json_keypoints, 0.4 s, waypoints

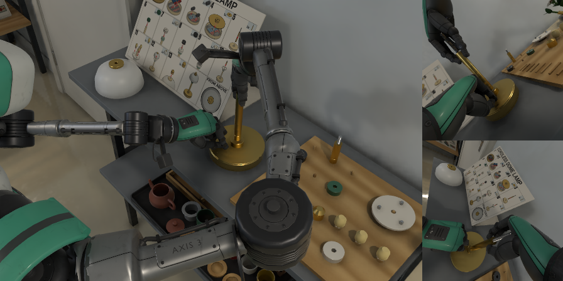R 602 -115 162, 0 -1 -100, 74 67 -1, 9, tips 13 35 124, 24 60 125, 6 58 124, -10 40 61, -21 40 55. L 562 -94 22, 45 -24 -86, -76 40 -51, 0, tips 11 -52 119, 17 -57 127, 7 -44 69, -10 -42 61, -21 -40 56. Base. Camera -13 -540 770, 55 45 -71, 64 -77 1
{"right": {"points": [602.9, -113.9, 281.9, 591.8, -125.0, 162.0, 613.1, -105.8, 161.7], "thumb": [12.9, 35.1, 123.9], "index": [24.2, 59.5, 125.5], "middle": [5.7, 58.2, 124.4], "ring": [-9.6, 40.4, 61.0], "little": [-20.7, 39.8, 54.7]}, "left": {"points": [508.4, -65.4, 125.0, 554.7, -90.0, 16.6, 570.0, -98.0, 26.8], "thumb": [11.2, -52.1, 119.1], "index": [17.2, -57.1, 127.1], "middle": [6.5, -43.9, 69.3], "ring": [-9.8, -41.5, 61.2], "little": [-21.1, -40.0, 55.9]}, "base": [0.0, 0.0, 0.000]}

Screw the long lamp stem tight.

{"right": {"points": [605.8, -113.1, 279.6, 595.4, -113.8, 159.6, 615.3, -115.9, 159.6], "thumb": [18.0, 50.2, 118.9], "index": [22.3, 50.9, 122.7], "middle": [5.4, 53.1, 122.0], "ring": [-9.6, 41.3, 57.2], "little": [-20.7, 39.8, 52.2]}, "left": {"points": [515.6, -65.7, 106.3, 558.9, -88.0, -3.9, 574.8, -96.2, 5.9], "thumb": [15.2, -47.6, 121.8], "index": [18.5, -42.0, 122.6], "ring": [-10.0, -41.5, 60.7], "little": [-20.7, -40.0, 56.1]}, "base": [-0.2, 0.0, 0.000]}
